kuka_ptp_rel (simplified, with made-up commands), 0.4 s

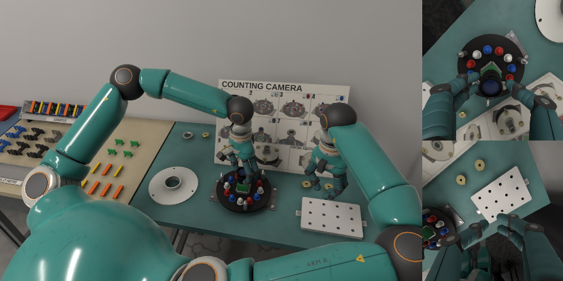R joints 121 85 -75 100 -74 97 -36, 513 -300 136, 0 0 -100, -18 -98 0, 13, tips 0 -15 146, 12 15 146, -12 15 147. L joints 149 31 -105 84 -55 73 140, 483 -68 102, 0 0 -100, 38 93 1, 44, tips 0 31 145, 12 -30 146, -12 -30 147. Torso joints 361. Base. Camera -59 -406 789, 59 48 -65, 57 -82 -9

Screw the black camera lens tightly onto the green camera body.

R: GRIP(13.6)
L: PTP_REL {A1 0.03, A2 0.00, A3 0.19, A4 -0.04, A5 0.01, A6 0.17, A7 -0.37}
L: GRIP(34.1)
L: SET_thumb({thumb_x 0.0, thumb_y -4.1, thumb_z 0.0})
L: SET_index({index_x 0.0, index_y 4.7, index_z 0.0})
L: SET_middle({middle_x 0.0, middle_y 5.6, middle_z -0.9})
